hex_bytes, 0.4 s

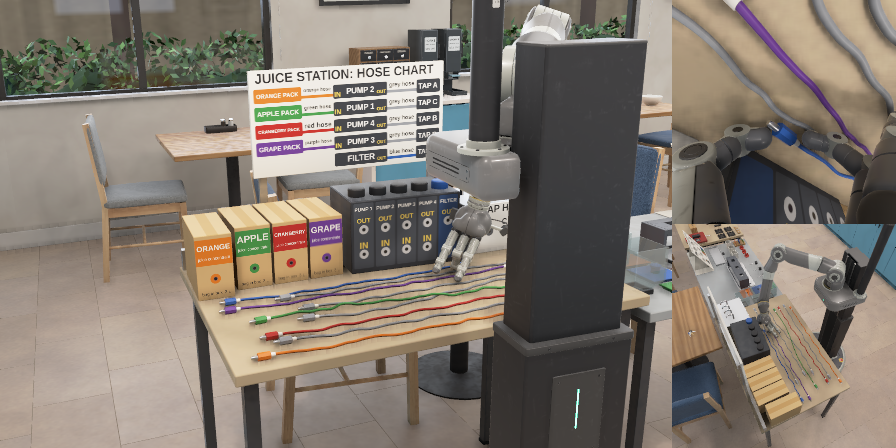R 325 702 1908, -25 97 3, -43 -8 -90, 34, tips 0 -26 157, 30 123 158, 0 31 159, -30 123 158. Base. Camera 1508, -1 29 96, 100 2 0

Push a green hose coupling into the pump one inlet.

800800800800800800CAB80081A80B800800800800800800800800800800800800
